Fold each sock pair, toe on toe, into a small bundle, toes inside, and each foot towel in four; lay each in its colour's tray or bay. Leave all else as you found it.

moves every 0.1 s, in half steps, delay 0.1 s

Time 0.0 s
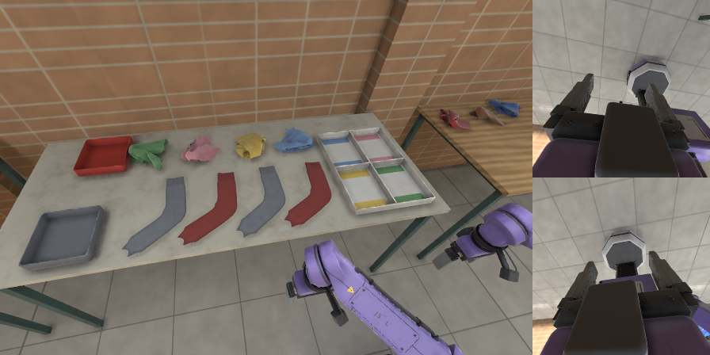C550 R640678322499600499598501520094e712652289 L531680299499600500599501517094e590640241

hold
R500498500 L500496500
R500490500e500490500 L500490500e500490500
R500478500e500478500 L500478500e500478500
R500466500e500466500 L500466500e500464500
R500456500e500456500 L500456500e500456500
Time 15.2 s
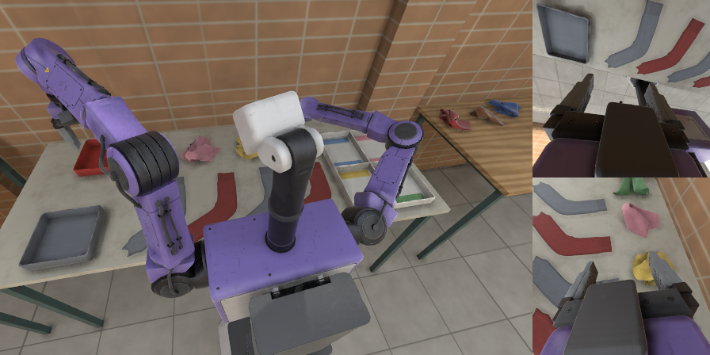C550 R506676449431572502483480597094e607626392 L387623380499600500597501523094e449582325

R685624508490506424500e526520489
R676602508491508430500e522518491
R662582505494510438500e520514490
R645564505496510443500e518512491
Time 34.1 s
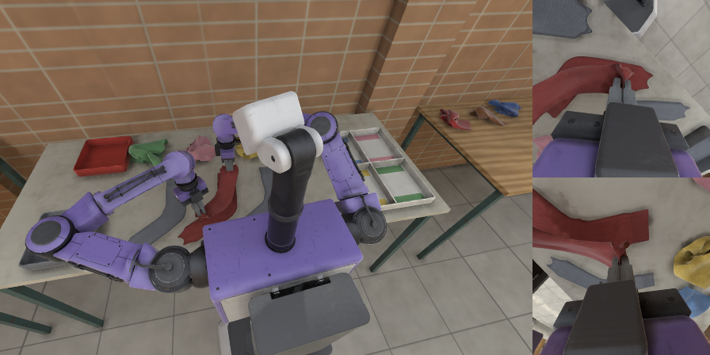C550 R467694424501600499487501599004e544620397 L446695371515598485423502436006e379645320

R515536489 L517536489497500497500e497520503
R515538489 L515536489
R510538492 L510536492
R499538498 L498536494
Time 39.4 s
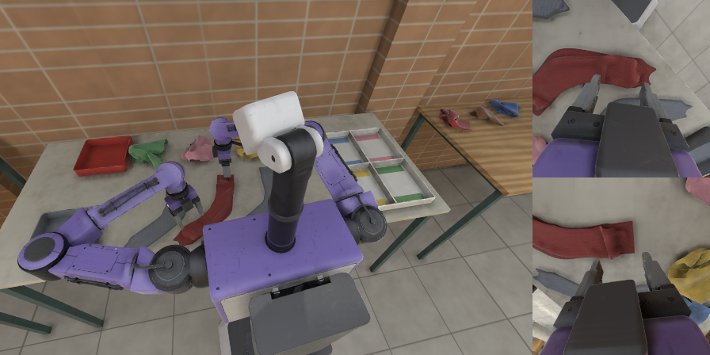C550 R462702432501600499487501599073e537630398 L437704370512599488423502436072e377649311

R536490498500508500500 L483534481513494505483
R557484496501510502500 L475552471518492508500
R567482494500510500500 L474556469518492506491
R573478494500510500500 L480544478513494505500
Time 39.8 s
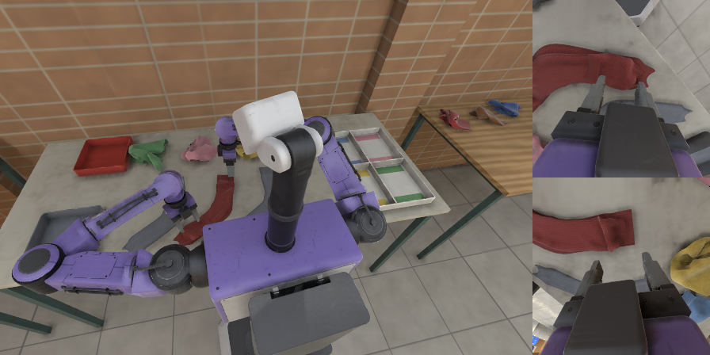C550 R468701432501600499491501600073e542626399 L434710366509599496426504433046e377651305

R571478495498510501500e571466503 L489524489
R552484496498508501500e552480505 L497508497
hold
R508498499499502498500
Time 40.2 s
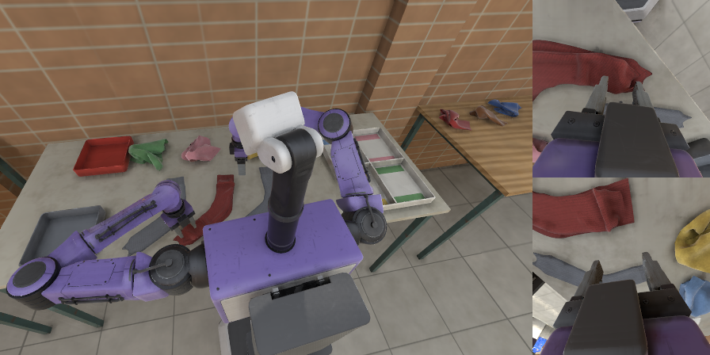C550 R480697431500600499497501600073e554619400 L432714364508600500427506432046e377653298

hold
hold
hold
R503502501
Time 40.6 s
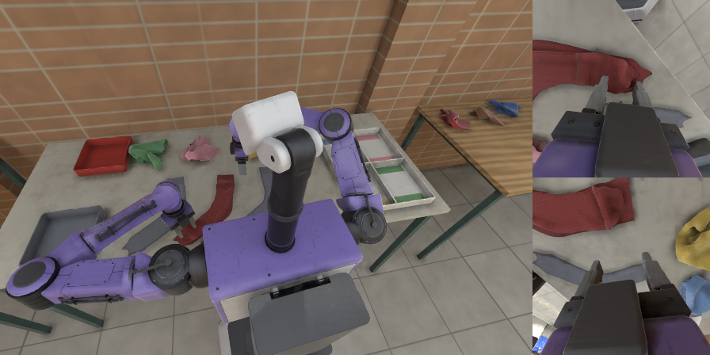C550 R480697431501600499497501600073e555619400 L432714364508600500427506432046e377653298

Re499494503 L500502500e500494500
Re497488503 L500502500e500486500
Re496482506 Le499476503
Re494480507 Le500468504
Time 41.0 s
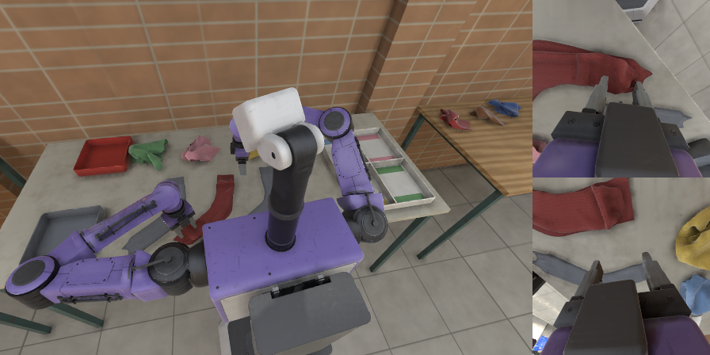C550 R480698431501600498497502600073e555618400 L432715364508600500427506432046e377651298

Re495478509 Le500464504
Re493476509 Le500460506
Re493474509 Le499458507
Re492472508 Le499458509
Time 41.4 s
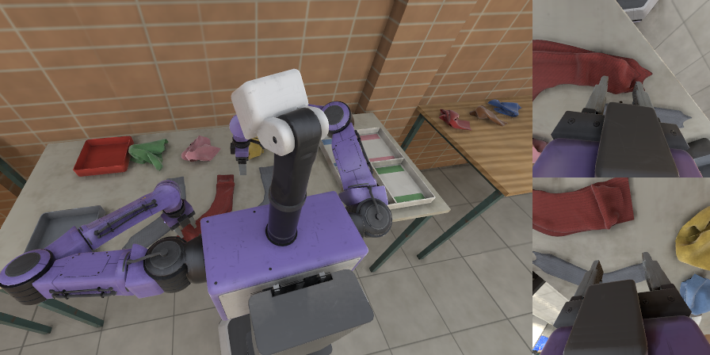C550 R480698431501600499497502600073e554615402 L432715364508600500427506432046e377646299

R500500500e492474508 Le499460509
Re492476508 Le499462509
Re494478507 Le499466509
R500498500e495482504 L500498500e500472506
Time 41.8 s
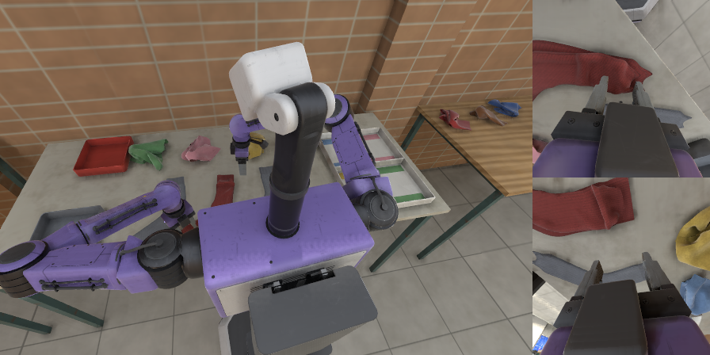C550 R480698431501600499497502600073e552610403 L432715364508600500427506432046e377639301

Re494486502 Le500478504
hold
hold
hold
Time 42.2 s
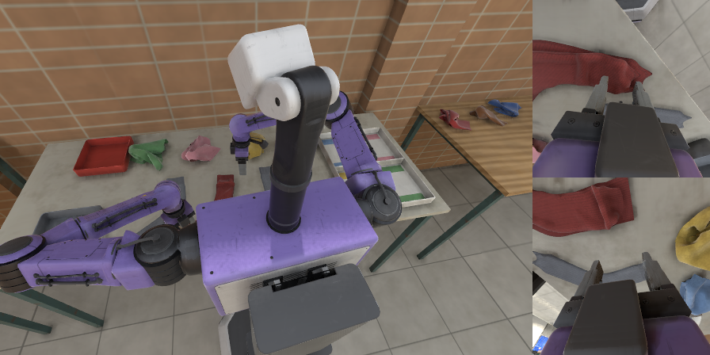C550 R480698431501600499497501600073e551607403 L432715364508600500427506432046e377635302

R504498500 L500500500
R523488499500504500500 L498508496504500500500
R549476497500510500500 L494518492507498501500
R573464494500514500500 L494526490510498503500
R586460488500514500500 L494528492509496505500
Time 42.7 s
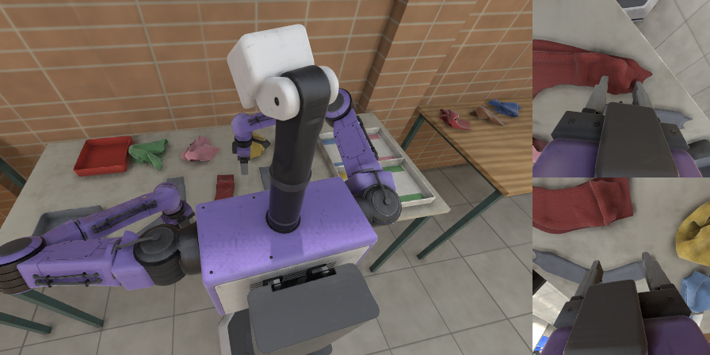C550 R483696431501600499499501600073e555605403 L431716364508600502427507432046e377635301

R590460487500514500500e586456488 L496524495506498504500
R588464488498514501500 L499520498
R577468492497514499500 L500516500
R564474493497514499500 L500514500
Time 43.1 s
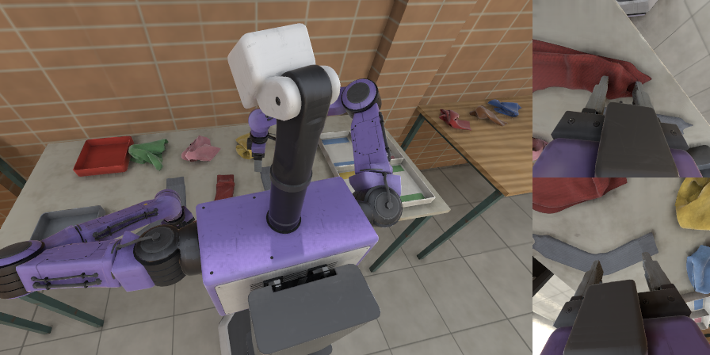C550 R500688429500600499509501600073e572596401 L430721363505600506428508431046e377635300

R540482497
hold
R504498500
hold
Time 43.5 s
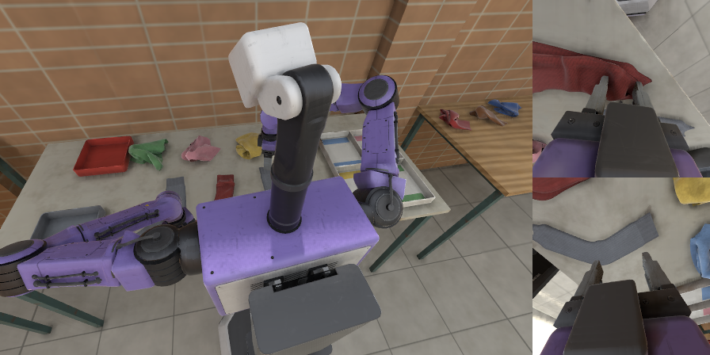C550 R507686428500600498514502599073e577593399 L430722363505600506428508431046e377636300

hold
L500504500502500499490
L500504500502500499490
hold
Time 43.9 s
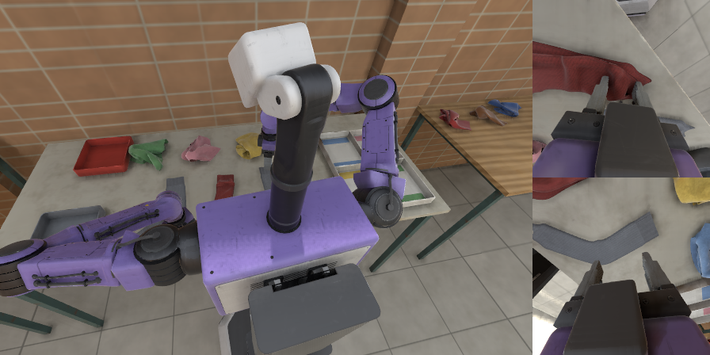C550 R507686428500600498514502599073e576594399 L430722363505600506428508431036e377636300

L502504499500500500503
L502504499500500500496
L503504501
L503502501500500500490
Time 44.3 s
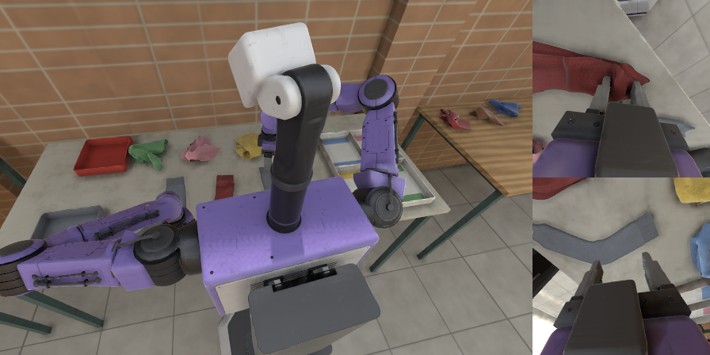C550 R507686428500600498514502599073e576594399 L431722363505600506428508432039e377636300

L503502501500500500492
L503502503500500500490
hold
L502502504500500500491
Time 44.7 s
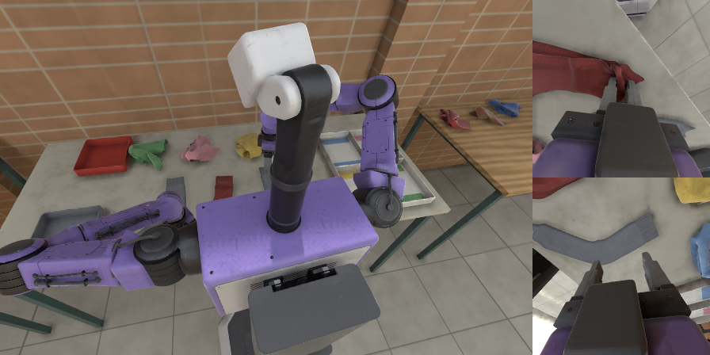C550 R507686428500600498514502599073e576594399 L431722363505600506428508432020e377636301

L502502504
L502502504
L502502504
hold
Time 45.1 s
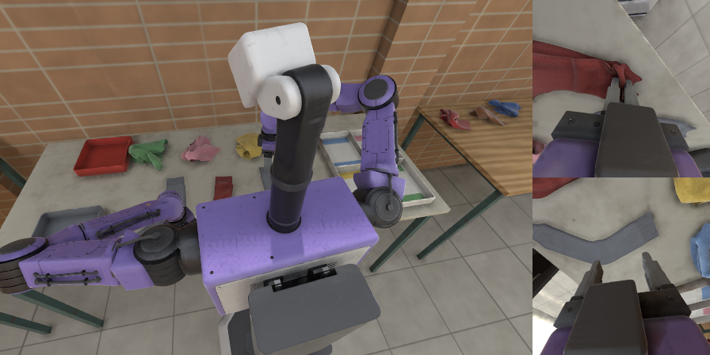C550 R507686428500600498514502599073e576594399 L431722363505600506428508431011e377636302

hold
L501502502500500500497
L501502502500500500497
L501502502
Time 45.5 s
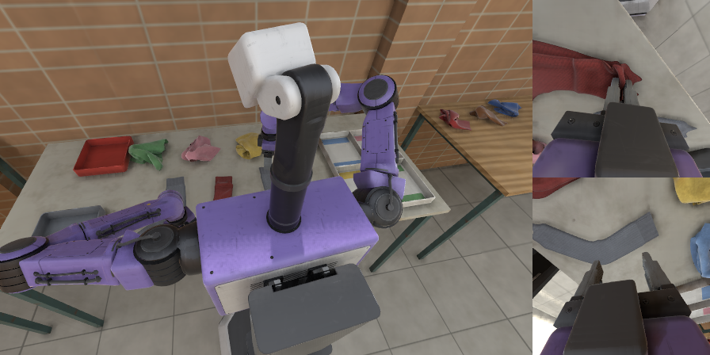C550 R507686428500600498514502599073e576594399 L432722364505600506428508431007e377636302

L501502502
hold
hold
L501504502
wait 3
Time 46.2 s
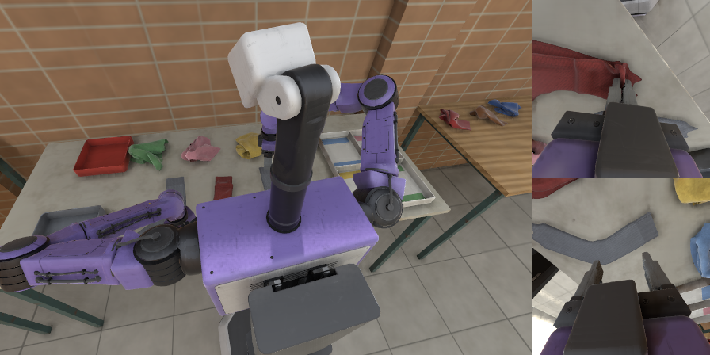C550 R507686428500600498514502599073e576593399 L432722364505600506428508432007e377636303

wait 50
L503490507500496500500
L505478513498494501500
L508464518497492503495
L510456520495492504500
L510452520495492504500
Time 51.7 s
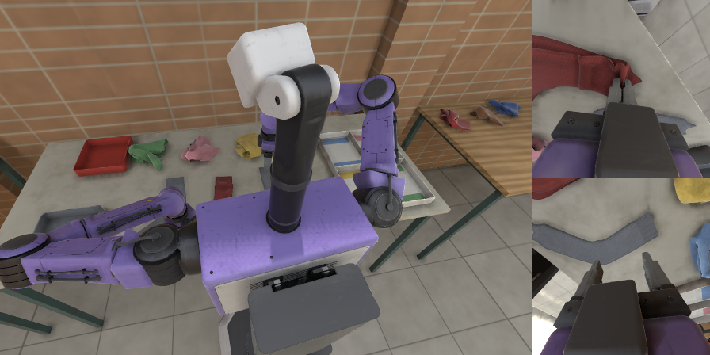C550 R507686428500600498514502599073e576594399 L432719366504600505430507429005e377636305

L509454518495492504500
L509460516495492504500
L508468514495492504500
L506480510497494503500
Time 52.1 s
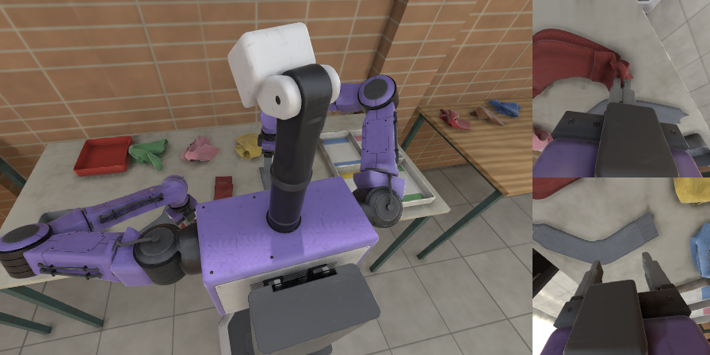C550 R507686428500600498514502599073e576593399 L434711369502600503433503426005e377634309

L502490506
hold
hold
hold
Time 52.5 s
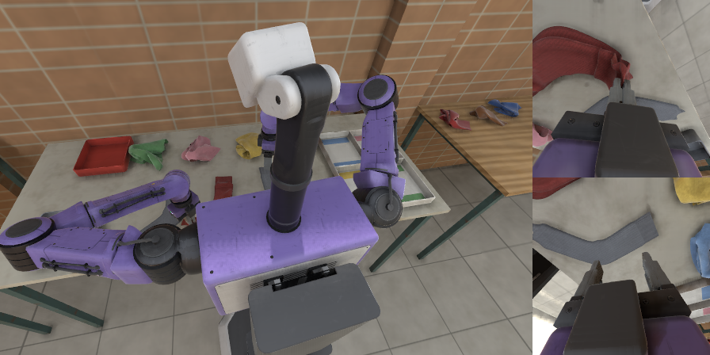C550 R507686428500600498514502599073e576593399 L435708370500600501435501424005e377633312

L507492512496494502500
L515484522493490503500
L524478533491486504500e512500566
L529476538491486504500
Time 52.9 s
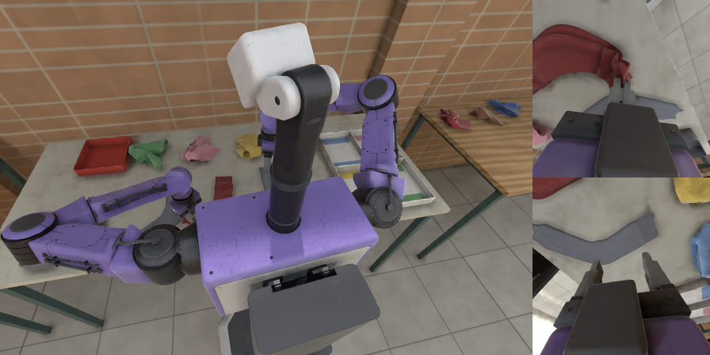C550 R507686428500600498514502599073e576593399 L436707373499600499438499422005e377633315

L528474542491486504500
L529474544491486504500
L530478546491484504500
L531486548491484504500
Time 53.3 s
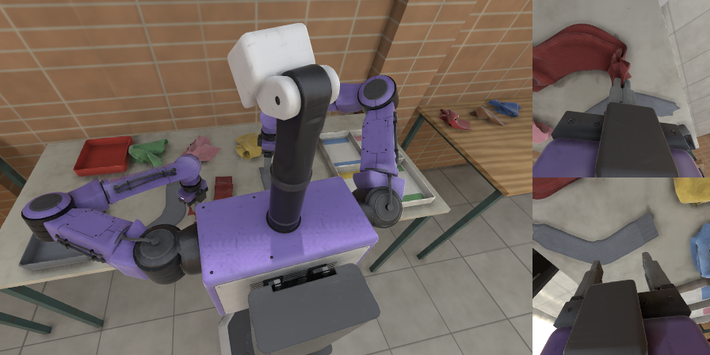C550 R507686428500600498514502599073e576594399 L441702380497600493445493417005e380632328

L533492549491484504500
L535498553489486505500
L535502555489484505500
L535506555488484507500e550502575
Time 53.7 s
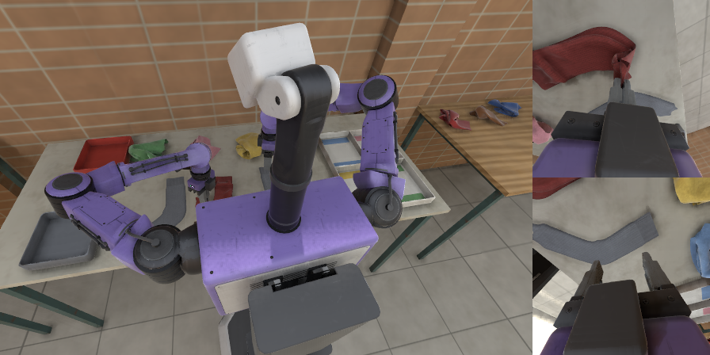C550 R507686428500600498514502599073e576594399 L447701389496599486453485413005e386629341

L533510554488484507500e552506567
L530512552487484505500
L527516550489484505500
L523518547489486505500
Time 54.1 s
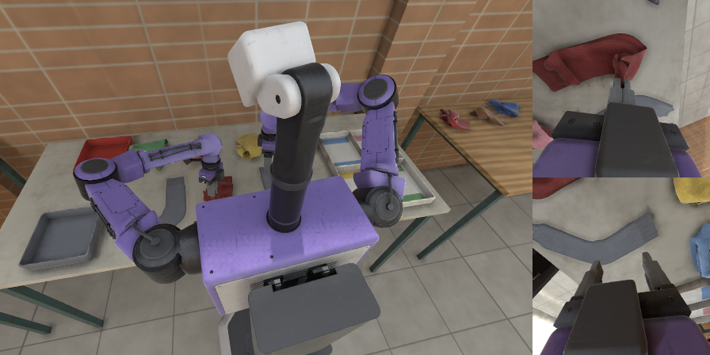C550 R507686428500600498514502599073e576593399 L452703398494597477462477410005e395630354

L521524545489486505500
L518526544489488505500
L518532544491490504500
L517536541492490506500
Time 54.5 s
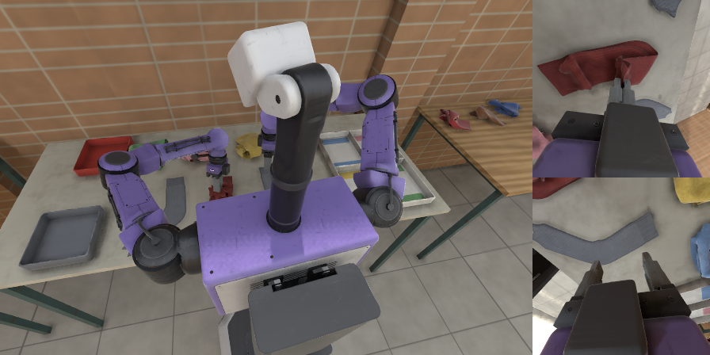C550 R507686428500600498514502599073e576593399 L456707406493595469470469410005e405631363

L514538540492490506500
L509536537492490506500
L507534532491490504500
L504528524491492504500
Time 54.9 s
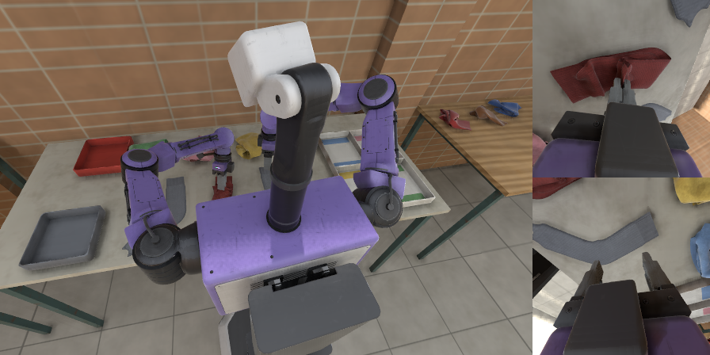C550 R507686428500600498514502599073e576593399 L458713413492593463477462410005e415635369

L502518514494494502500
hold
hold
hold
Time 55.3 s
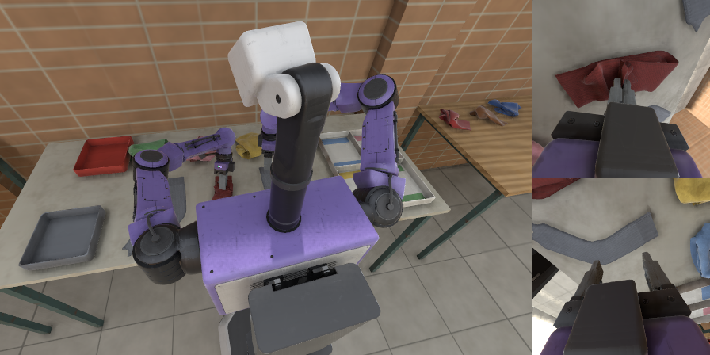C550 R507686428500600498514502599073e576593399 L459717416492591460480459411005e420638372

hold
hold
L501498508
L500496515e514510507
L499496520
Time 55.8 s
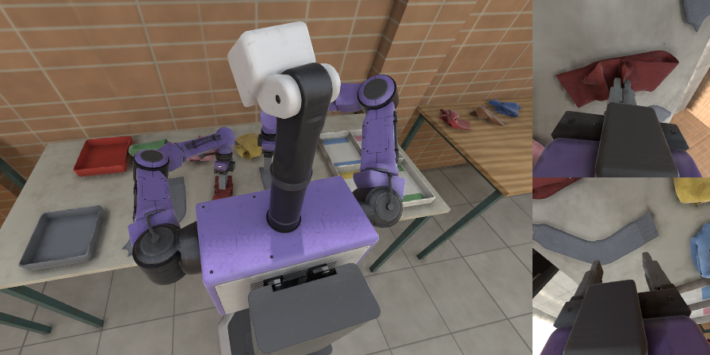C550 R507686428500600498514502599073e576593399 L459716417492591460480459411005e420638372

L499496520500500500514
L500498515500500500513
L504498509500500500516
L502498504
